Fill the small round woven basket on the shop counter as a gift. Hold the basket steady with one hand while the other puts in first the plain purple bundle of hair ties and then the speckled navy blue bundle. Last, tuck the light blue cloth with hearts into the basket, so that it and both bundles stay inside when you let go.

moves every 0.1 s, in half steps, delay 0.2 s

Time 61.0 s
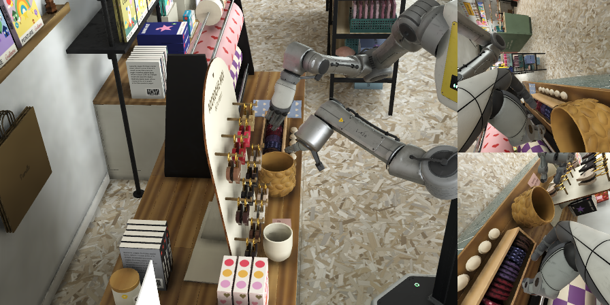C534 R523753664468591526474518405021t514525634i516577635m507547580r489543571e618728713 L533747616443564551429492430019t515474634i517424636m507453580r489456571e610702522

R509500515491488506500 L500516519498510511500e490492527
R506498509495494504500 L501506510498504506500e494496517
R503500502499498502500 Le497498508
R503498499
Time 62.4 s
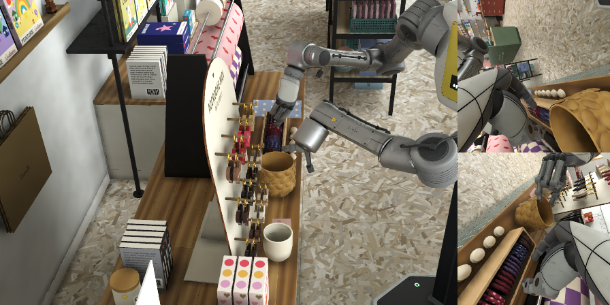C534 R524754668460590514484508402021t514525634i516577635m507547580r489543571e625726715 L532752622441558556424483437019t515474634i517424636m507453580r489456571e608700526

R496524495 L500528504e491490522
R494534491502498501500 L498530506e491490525
R494536491 L498528506499500502500e492490523
R496530491 L500526504e495498523
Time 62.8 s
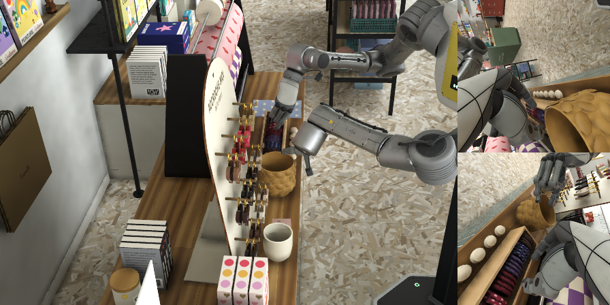C534 R523758667459590514484508402021t514525634i516577635m507547580r489543571e624728713 L531756623441558556424483438019t515474634i517424636m507453580r489456571e607699529

R499524494 L502522504e499508523
R500518496502498501500 L504520505e501512524
R503516499 L502518504
R503514499500500500500 L502512501500500500500
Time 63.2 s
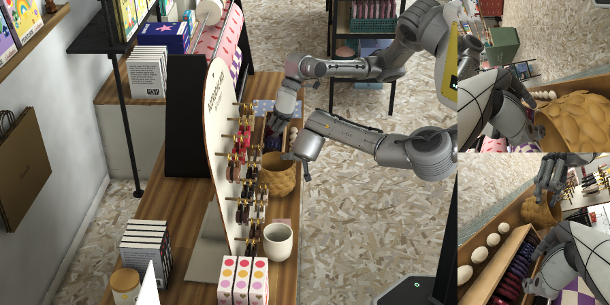C534 R522764666459590515485509402021t514525634i516577635m507547580r489543571e624730711 L531762624441558556424483438019t515474634i517424636m507453580r489456571e607699532

R503510499
R503506495
R501504491i500501501
R500502488
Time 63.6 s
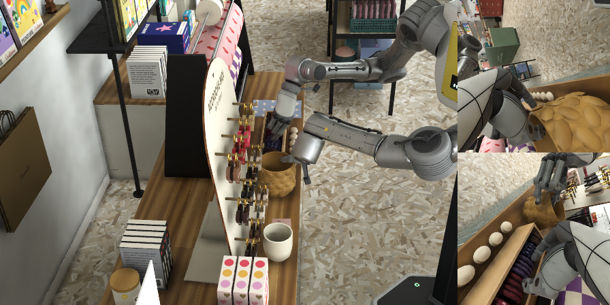C534 R522766665459590514485509402021t514525634i516576635m507547580r489543571e625731710 L531763624441558556424483438019t515474634i517424636m507453580r489456571e607700533

R501500487i500502501
R501500487
R503498488i500502500
R503492492496498500500
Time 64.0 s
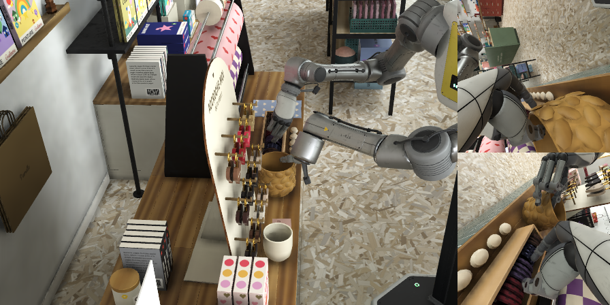C534 R522766663459590514485509402020t514525634i516576636m507547580r489543571e624732709 L531763624441558556424483438019t515474634i517424636m507453580r489456571e607700533

R503488499490494501500i500502500
R505490510482492503500i500501500
R509494515476490504500i500499500
R511496516472486503500 L504496500
